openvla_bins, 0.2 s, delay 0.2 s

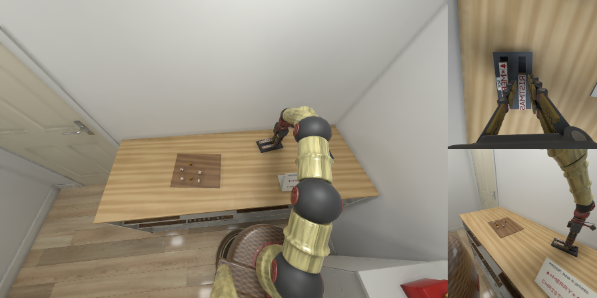R 377 -49 1126, 0 55 84, 29 80 -52, 28. Base. Camera 1833, 0 -55 -84

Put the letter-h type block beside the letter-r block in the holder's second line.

86 138 121 128 121 116 55 128 128 128
